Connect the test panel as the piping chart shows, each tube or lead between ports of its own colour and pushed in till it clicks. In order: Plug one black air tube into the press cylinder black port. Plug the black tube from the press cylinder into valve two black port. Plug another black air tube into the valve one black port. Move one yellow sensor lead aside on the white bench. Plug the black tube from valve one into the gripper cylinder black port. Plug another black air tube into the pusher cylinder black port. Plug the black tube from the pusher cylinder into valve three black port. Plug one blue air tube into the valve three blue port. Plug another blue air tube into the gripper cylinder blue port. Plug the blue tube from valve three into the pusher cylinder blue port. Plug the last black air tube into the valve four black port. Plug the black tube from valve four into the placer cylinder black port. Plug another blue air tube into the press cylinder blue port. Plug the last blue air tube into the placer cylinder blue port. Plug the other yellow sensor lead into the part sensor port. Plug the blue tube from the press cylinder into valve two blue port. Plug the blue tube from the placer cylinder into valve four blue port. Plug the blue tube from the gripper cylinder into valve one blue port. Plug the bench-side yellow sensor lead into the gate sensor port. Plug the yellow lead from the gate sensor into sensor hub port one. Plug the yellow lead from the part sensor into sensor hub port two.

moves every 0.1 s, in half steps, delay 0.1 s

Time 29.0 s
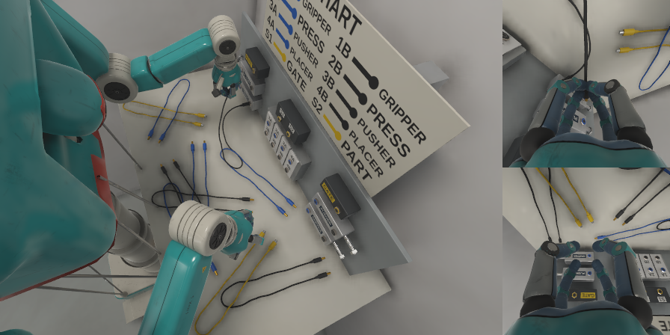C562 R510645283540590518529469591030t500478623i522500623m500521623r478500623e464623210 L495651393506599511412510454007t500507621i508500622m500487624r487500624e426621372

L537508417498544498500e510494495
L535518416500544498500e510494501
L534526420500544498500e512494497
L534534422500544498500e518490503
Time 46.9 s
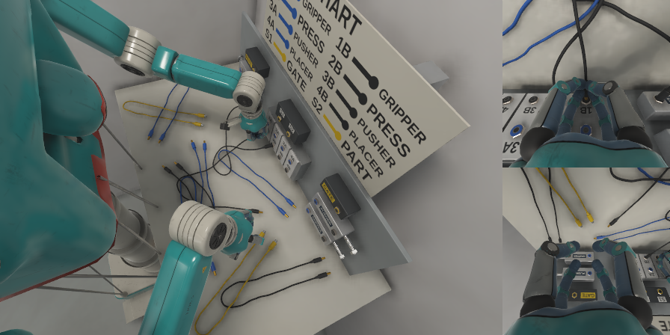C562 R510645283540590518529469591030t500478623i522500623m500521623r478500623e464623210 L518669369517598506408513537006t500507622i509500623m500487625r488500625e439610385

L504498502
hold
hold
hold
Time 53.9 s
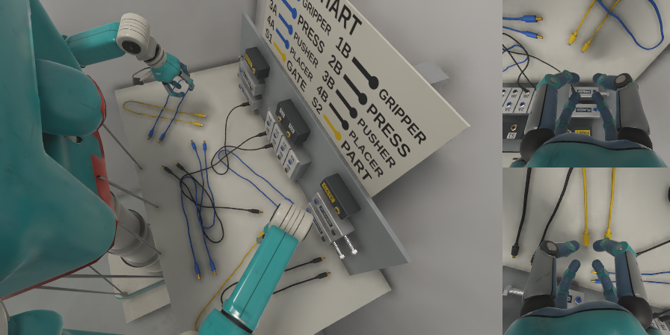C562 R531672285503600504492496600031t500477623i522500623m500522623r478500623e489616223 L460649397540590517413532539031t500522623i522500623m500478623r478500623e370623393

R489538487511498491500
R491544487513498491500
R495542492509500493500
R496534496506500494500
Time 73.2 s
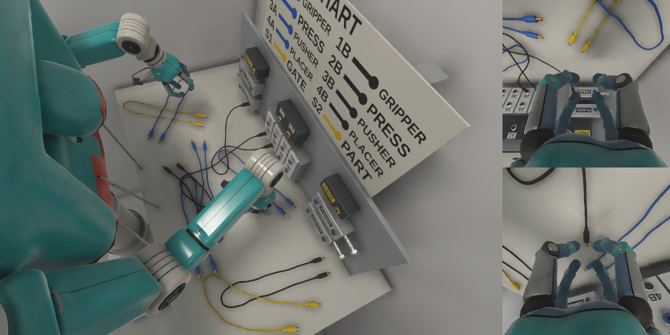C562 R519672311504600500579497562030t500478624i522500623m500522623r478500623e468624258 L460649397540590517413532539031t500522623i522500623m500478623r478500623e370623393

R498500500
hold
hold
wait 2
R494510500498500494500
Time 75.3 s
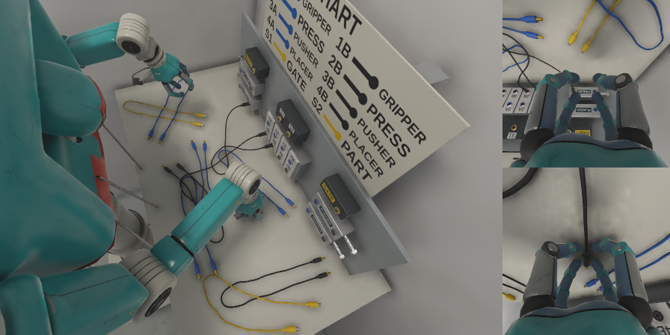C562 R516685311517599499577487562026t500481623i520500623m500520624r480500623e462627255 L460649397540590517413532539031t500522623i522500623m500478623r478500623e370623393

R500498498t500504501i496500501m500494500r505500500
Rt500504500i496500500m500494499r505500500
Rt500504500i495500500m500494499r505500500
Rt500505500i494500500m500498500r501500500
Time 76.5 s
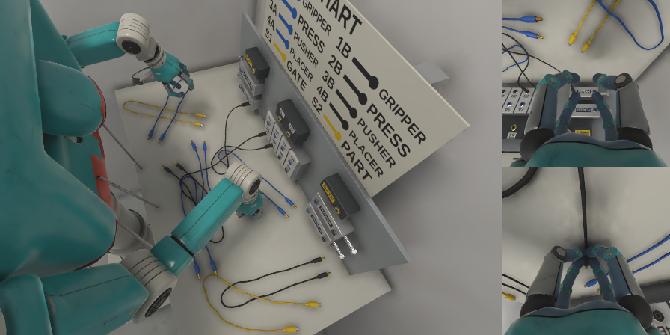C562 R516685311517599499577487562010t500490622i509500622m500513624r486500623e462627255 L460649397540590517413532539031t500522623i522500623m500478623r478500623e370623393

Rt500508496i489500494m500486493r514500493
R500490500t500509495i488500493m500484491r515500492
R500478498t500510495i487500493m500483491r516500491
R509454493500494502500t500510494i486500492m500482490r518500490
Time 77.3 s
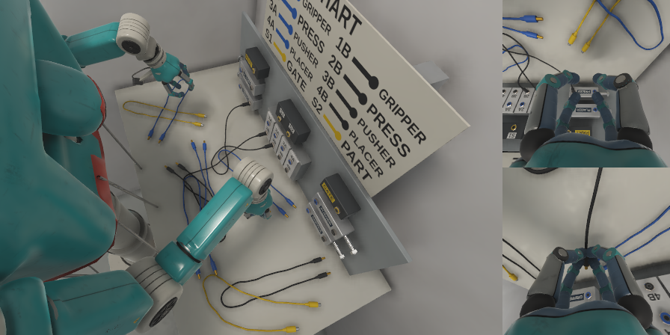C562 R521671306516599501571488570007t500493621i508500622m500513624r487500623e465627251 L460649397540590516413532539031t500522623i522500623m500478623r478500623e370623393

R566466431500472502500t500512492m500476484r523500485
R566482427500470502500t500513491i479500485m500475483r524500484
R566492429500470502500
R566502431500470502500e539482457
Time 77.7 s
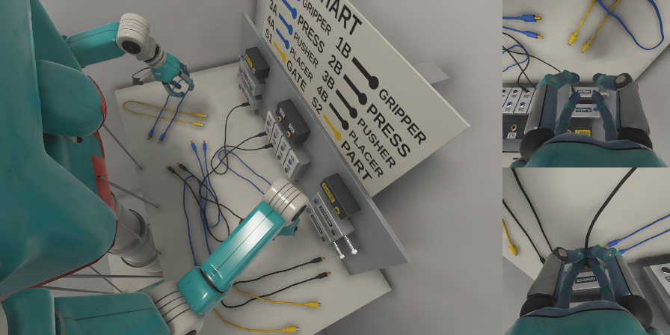C562 R535665291513599504554489583006t500493621i508500622m500513624r487500623e475625241 L460649397540590517413532539031t500522623i522500623m500478623r478500623e370623393

R563510439500470502500
R549514460500478500500
R533514483498488500500
R516512495498494500500
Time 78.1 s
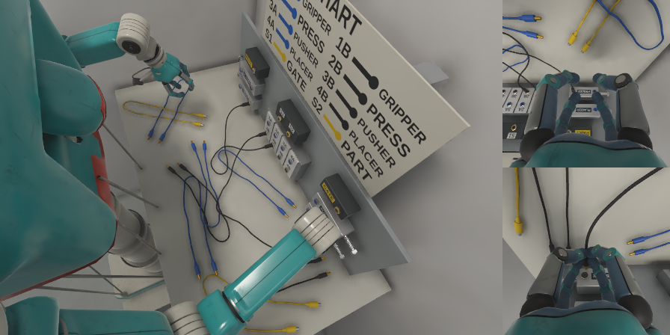C562 R547668280512599506538490592006t500493621i508500622m500513624r487500623e483621233 L460649397540590517413532539031t500522623i522500623m500478623r478500623e370623393

R506506500
hold
R500498500
hold
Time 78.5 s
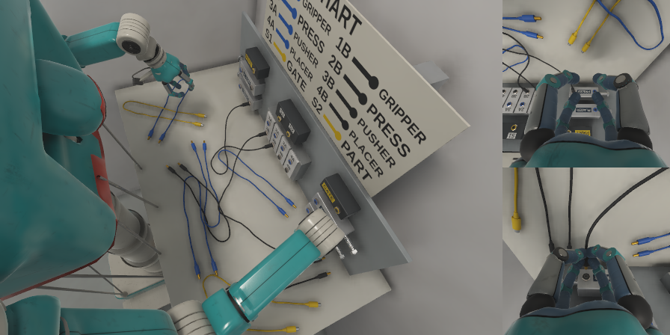C562 R549669280512599506536490593006t500493621i508500622m500513624r487500623e485620233 L460649397540590517413532539031t500522623i522500623m500478623r478500623e370623393

hold
hold
hold
hold
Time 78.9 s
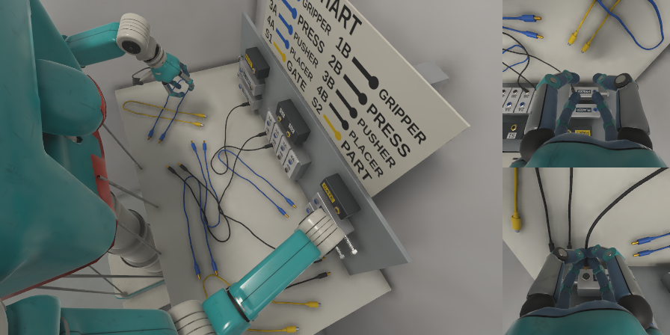C562 R549669280512599506536490593006t500493621i508500622m500513624r488500623e485620233 L460649397540590517413532539031t500522623i522500623m500478623r478500623e370623393

R508498505502500500500
R517498509
R525498512
R527500512
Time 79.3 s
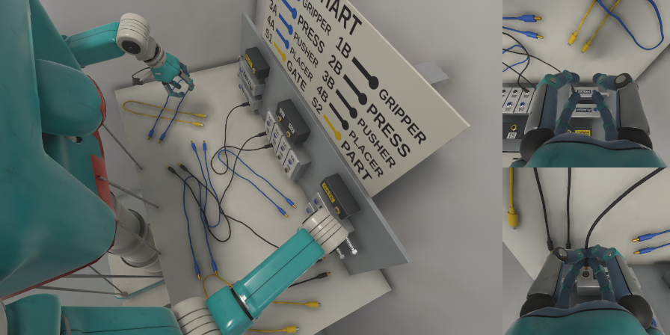C562 R551669282512599507536490593006t500493621i508500622m500513624r488500623e486619235 L460649397540590517413532539031t500522623i522500623m500478623r478500623e370623393

R521502510
R515502507
R512500505
R508498505
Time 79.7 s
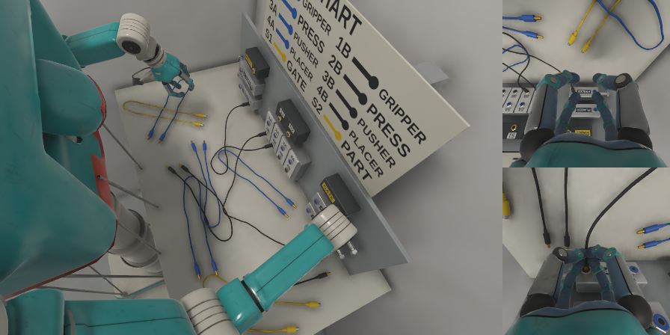C562 R556670284512599507536490593006t500493621i508500622m500513624r488500622e490617238 L460649397540590517413532539031t500522623i522500623m500478623r478500623e370623393

R504498502
hold
hold
R506494502
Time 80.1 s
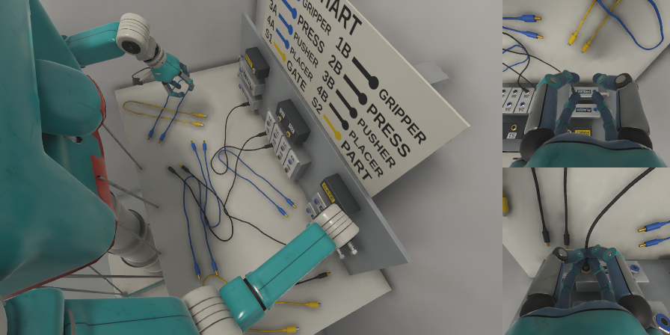C562 R557671284511599507536490593006t500493621i508500622m500513624r488500622e491616239 L460649397540590517413532539031t500522623i522500623m500478623r478500623e370623393

R510494505
R513492507
R517492507
R517492507
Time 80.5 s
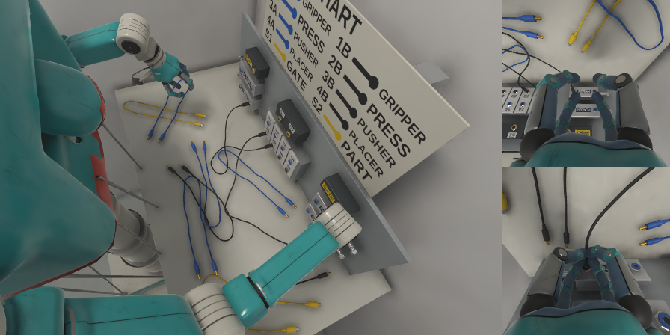C562 R558670284511599506536490593006t500493621i508500622m500513624r488500622e492615240 L460649397540590517413532539031t500522623i522500623m500478623r478500623e370623393

R519492510
R519492510
hold
hold
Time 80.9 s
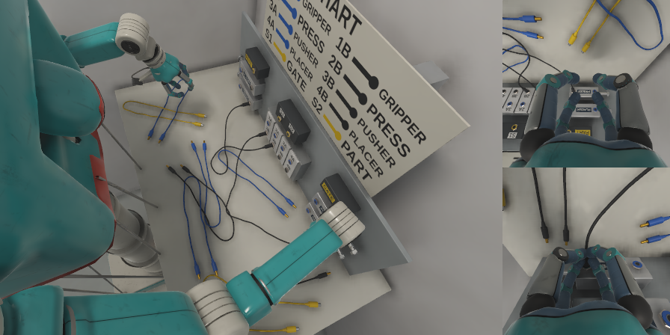C562 R559670285510599506536491593006t500493621i508500622m500513624r488500623e494614241 L460649397540590517413532539031t500522623i522500623m500478623r478500623e370623393

hold
R502494502
R492496497
R490498497
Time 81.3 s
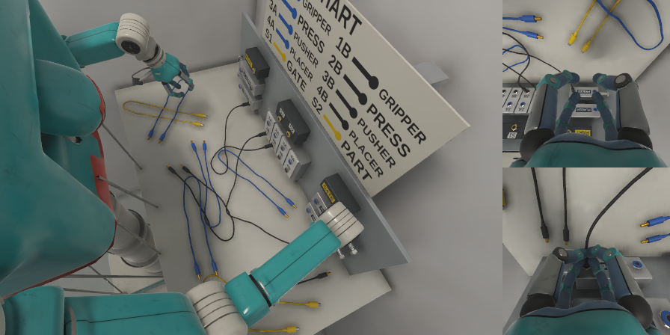C562 R559670285512599507536490593006t500493621i508500622m500513624r488500623e493614240 L460649397540590517413532539031t500522623i522500623m500478623r478500623e370623393

hold
hold
R494498498t500510493i482500487m500477485r521500487
R498498500t500501498i493500494m500488492r510500494
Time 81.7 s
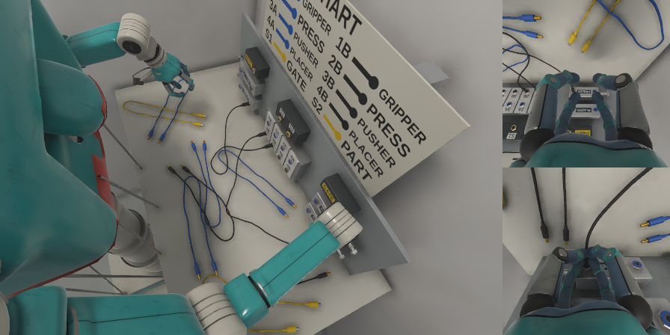C562 R559670285512599507536489593006t500493621i508500622m500513624r488500623e493615240 L460649397540590517413532539031t500522623i522500623m500478623r478500623e370623393

Rt500490501i507500500m500502498r497500499
R494498498t500486502i512500501m500507499r492500500
R492494497t500485503i514500502m500508500r491500501
R490490495t500492502i509500502r492500501
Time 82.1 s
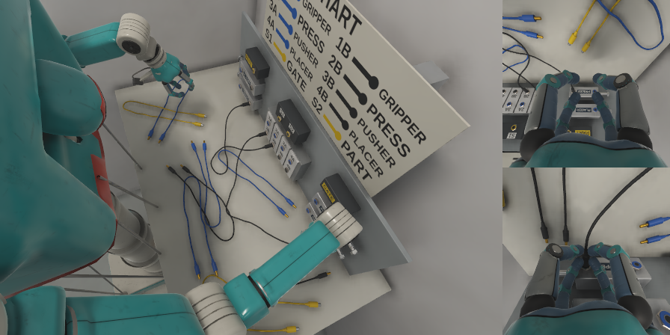C562 R558670285512599507536490593020t500483622i515500622m500516622r484500622e493615240 L460649397540590517413532539031t500522623i522500623m500478623r478500623e370623393

R489472491502500500500t500498501i504500501r497500501
R489454487506502500500t500501500m500501500
R498450478512508503500
R508462471516514505500
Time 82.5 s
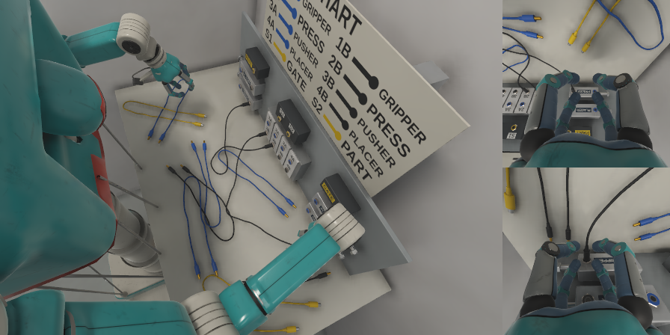C562 R557664283512599510537487592029t500479623i521500623m500521623r479500623e491616237 L460649397540590517413532539031t500522623i522500623m500478623r478500623e370623393

R519494467518518505500
R521526468520518506500
R516546475516514505500
R513550485510512505500
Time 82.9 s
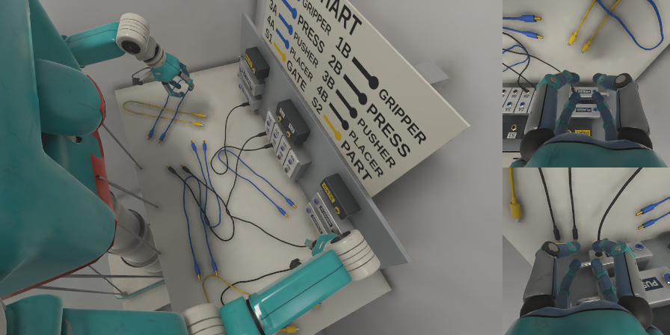C562 R560665276510597522549476584027t500479623i521500623m500520623r479500623e490616233 L460649397540590517413532539031t500522623i522500623m500478623r478500623e370623393

R506536494
R500518498502502500500
hold
hold
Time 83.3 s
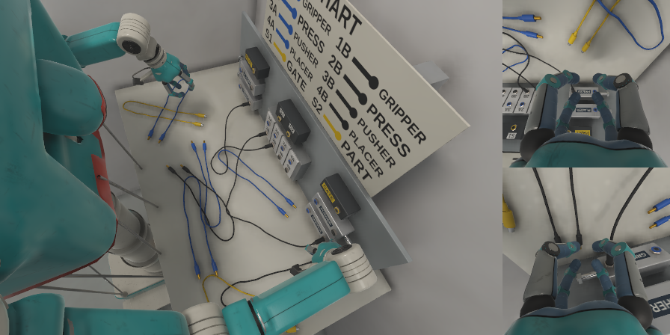C562 R561672275509597525552475581028t500479623i521500623m500521623r479500623e490617233 L460649397540590517413532539031t500522623i522500623m500478623r478500623e370623393

R500498500
hold
hold
hold
R498510498
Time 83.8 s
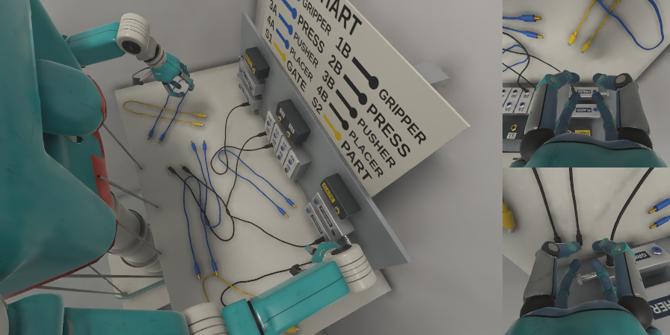C562 R561672275509597524552475581028t500479623i521500623m500521623r479500623e490617233 L460649397540590517413532539031t500522623i522500623m500478623r478500623e370623393

R498526498500498500500
R498538496
R500542496500498500500
R498540498500498500500
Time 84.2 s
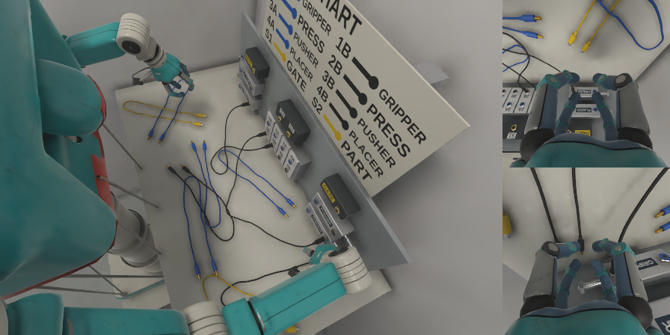C562 R561677275508597525552475582028t500479623i521500623m500521623r479500623e490617234 L460649397540590517413532539031t500522623i522500623m500478623r478500623e370623393

R498534500
R500522500
R500510498
R500502498
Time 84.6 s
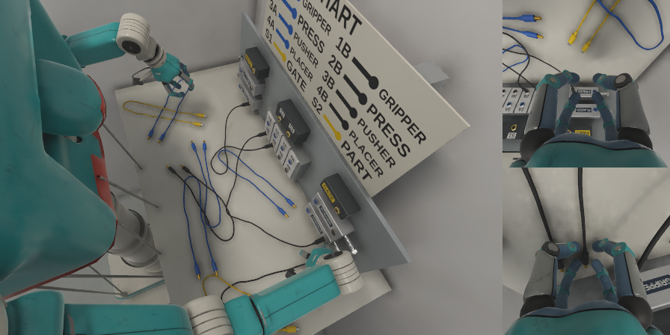C562 R561685275508597525551475582028t500479623i521500623m500521623r479500623e491616236 L460649397540590517413532539031t500522623i522500623m500478623r478500623e370623393

hold
hold
Rt500498501
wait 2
Rt500503501i495500500m500495500r506500500
R498498500
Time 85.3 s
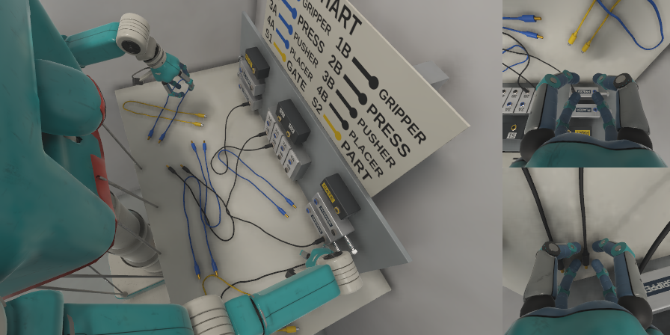C562 R561685275508597524551475582027t500480623i521500623m500521623r479500624e491616236 L460649397540590517413532539031t500522623i522500623m500478623r478500623e370623393

Rt500504501i494500500r506500500
Rt500505500i494500500m500495500r506500500
Rt500505500i494500500m500495500r506500500
Rt500505500i494500500m500495500r506500500
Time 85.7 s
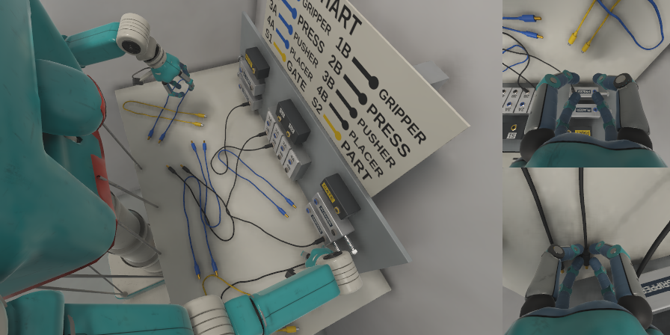C562 R561685275508597524551475582016t500486623i515500624m500515623r486500624e491616236 L460649397540590517413532539031t500522623i522500623m500478623r478500623e370623393

Rt500505500i494500500m500499500r502500499
Rt500505500i494500500
Rt500501499i497500498m500497498r505500498
Rt500506496i489500494m500488495r513500494
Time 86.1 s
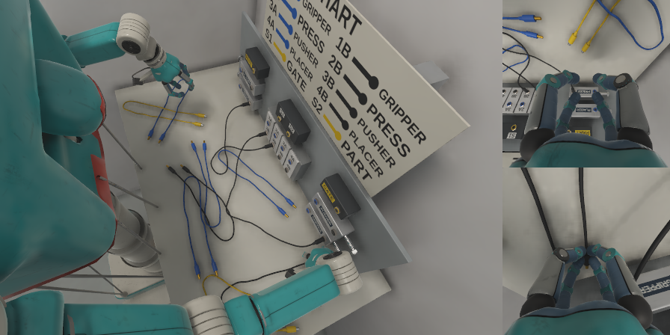C562 R561685275508597525551475582011t500491624i510500625m500515624r487500624e491616236 L460649397540590517413532539031t500522623i522500623m500478623r478500623e370623393

Rt500507496m500487495
Ri489500494m500487494r514500493
Rt500506497i489500494m500485493r516500492
Rt500507496i487500493m500484492r517500491
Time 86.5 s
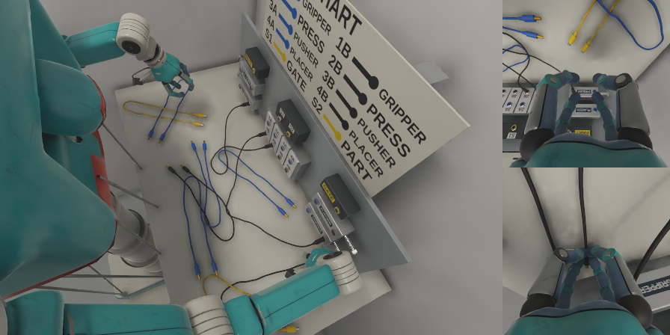C562 R561685275508597525551475582008t500493622i508500623m500514624r488500624e491616236 L460649397540590517413532539031t500522623i522500623m500478623r478500623e370623393

Rt500508496i486500492m500483491r518500491
R498494500t500508495i485500491m500482490r520500489
R498484500t500509494i484500490m500480489r521500488
R496462500t500510494i482500489m500479488r522500487
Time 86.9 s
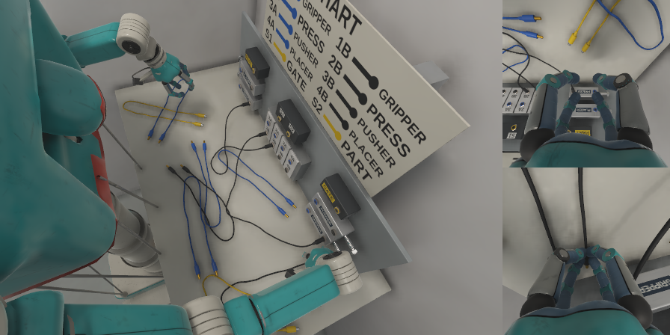C562 R561684275508597525551475582008t500493622i508500623m500514624r488500625e491616235 L460649397540590517413532539031t500522623i522500623m500478623r478500623e370623393

R490438501498498500500t500511493i481500488m500478487r523500486
R484416503494496500500t500512493i480500487m500477486r524500485
R477402506492496499500t500513492i479500486m500476485r526500484e491506489
R471400510488496499500i478500485m500475484r527500483
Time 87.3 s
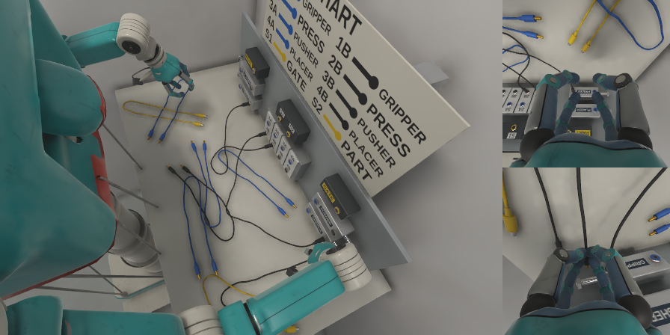C562 R558670275508597522549477584008t500493622i508500623m500514624r488500625e489617232 L460649397540590517413532539031t500522623i522500623m500478623r478500623e370623393

R465404513486494499500t500514491i477500484m500473483r528500482
R461416517484492497500t500515490i476500483m500473482r529500480
R458436519482490495500
R471468518484490497500
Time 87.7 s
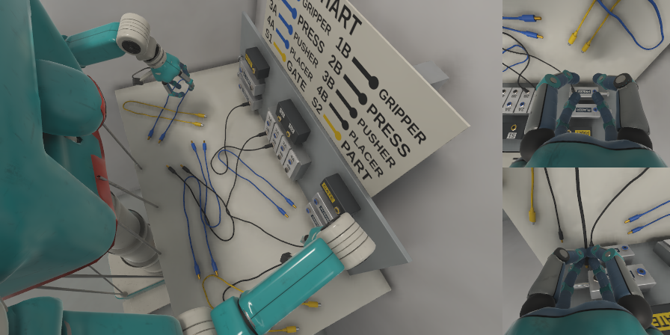C562 R551651278510599512545485588007t500493622i508500623m500514624r488500625e488618231 L460649397540590517413532539031t500522623i522500623m500478623r478500623e370623393

R487492515490494497500
R499502508
R504504504498498500500
hold
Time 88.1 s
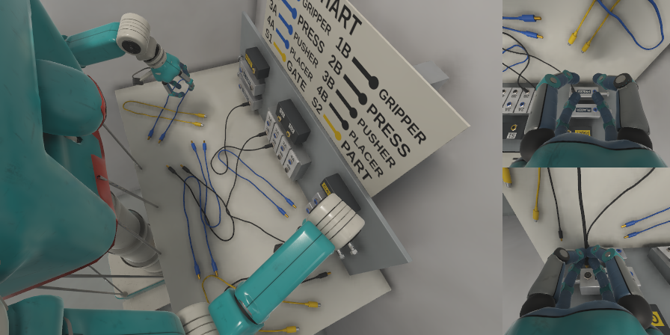C562 R548650280511599506541490591007t500493622i508500623m500514624r488500625e489618233 L460649397540590517413532539031t500522623i522500623m500478623r478500623e370623393

R500500500500500500500
hold
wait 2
R508496505502500496500
R517498507505500490500
